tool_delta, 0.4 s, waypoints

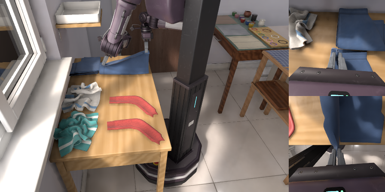R 16 671 1289, 3 98 -22, -12 22 97, 4. L -264 734 1237, -46 88 -14, -12 9 99, 8. Base. Camera 1577, 0 64 77, 100 0 0

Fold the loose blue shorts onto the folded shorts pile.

R499560509512499500498 L495527506507500504497 B500500500
